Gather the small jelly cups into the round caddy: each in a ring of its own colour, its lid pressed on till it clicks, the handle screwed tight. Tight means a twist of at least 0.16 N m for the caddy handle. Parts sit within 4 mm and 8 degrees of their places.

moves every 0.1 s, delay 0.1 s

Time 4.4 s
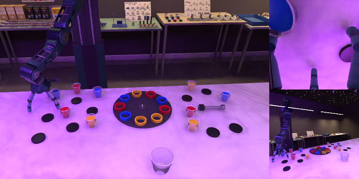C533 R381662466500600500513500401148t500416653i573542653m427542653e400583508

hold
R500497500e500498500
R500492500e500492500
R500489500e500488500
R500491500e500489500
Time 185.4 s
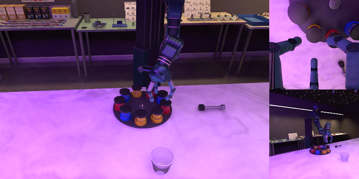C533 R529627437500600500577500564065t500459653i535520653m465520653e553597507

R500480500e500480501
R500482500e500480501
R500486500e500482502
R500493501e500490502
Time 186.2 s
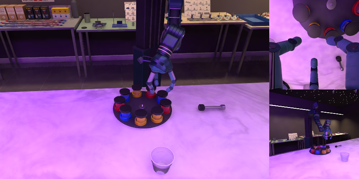C533 R529618437500600500577500564065t500459653i535520653m465520653e553588508

R500511500t500502500i498499500m502499500
R500524500t500508500i493496500m506496500
R500535500t500512500i489494500m511494500
R498540499500499500500t500512500i489494500m511494500
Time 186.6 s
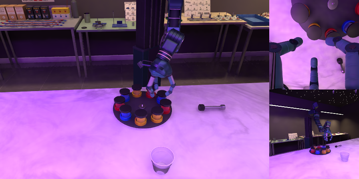C533 R529627437500600500577500564051t500467653i529517653m470517653e553591510

R489541497500498500500i493496500
R478536494499497500500t500509497i489493496m511494496
R467522491499496500500t500502500i498499500m502499500
R461510490499496500500t500505498i493496497m507496497
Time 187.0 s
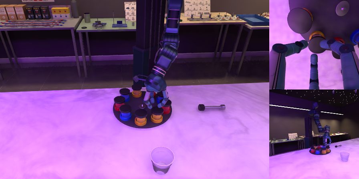C533 R523642436500600501575500566029t500477651i519511651m480511651e551592511

R465505491499496500500t500515494i482490491m518490491
R474506494499496500500t500501500i498499500m502499500
R486504497t500507497i491495496m509495496
Rt500491504i512507506m489506506
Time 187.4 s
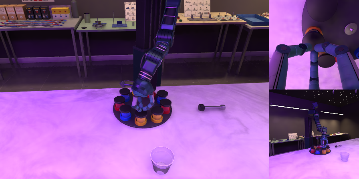C533 R509645432501600500571499571011t500484649i510506648m489506648e543585508

R501500500
Ri510506504
hold
R500504500
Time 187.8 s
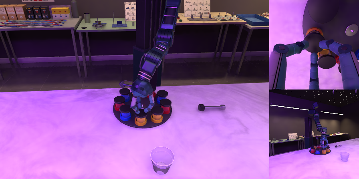C533 R509645432500600499571500571029t500477652i520511652m481511652e542585507

R500508500
R500512500
R500515500
R501518501
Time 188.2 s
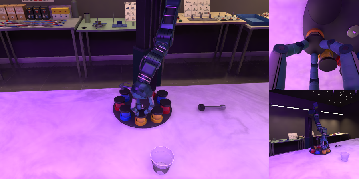C533 R509647432500600499571501571030t500477652i520512652m480511652e542584507

R501521501501500500500
R500522500t500502500i498499500m503498500
R500519500t500507498i492495498m509495497
R500508501t500512495i485492494m515491493
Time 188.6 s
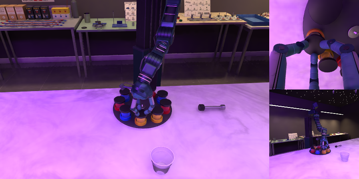C533 R509648432499600498571502571027t500478652i519511651m482510651e542583506

R502495502t500514494i482490492m517490491
R511486504502502499500t500495502i506504503m492505503
R520481506500503500500m486508507
R533488512500504500500
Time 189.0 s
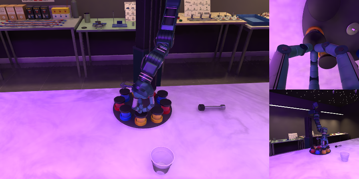C533 R512645432500600500572500569012t500483650i512507649m489506648e543586508

R541495513500505500500
R537503509500504500500i502501501
R527509506501503500500
R514511503
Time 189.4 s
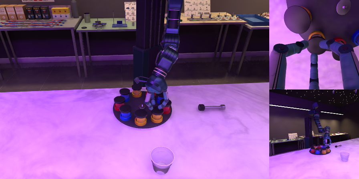C533 R527643437500600499576501565030t500477652i520512652m480512652e552593513

R504510501
R500512501
R500514501
R500516501
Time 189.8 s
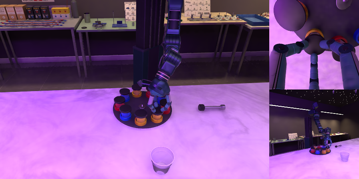C533 R529647437500600499577501564031t500477652i520512652m480512652e554594513

R500520501
R500520500t500502499i497498499m503498499
R500517500t500507498i491495497m510494497
R500507501t500513495i483490493m517490493
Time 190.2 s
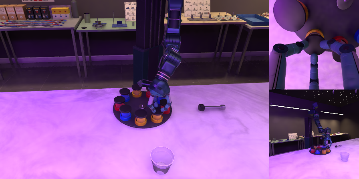C533 R529648437499600499577501564028t500478651i519511650m481511651e554593513

R501495502t500519491i476486487m523487487
R507486509t500495503i507504504m492505504
R513481517499499500500m486508507
R521488529500497500500t500488505
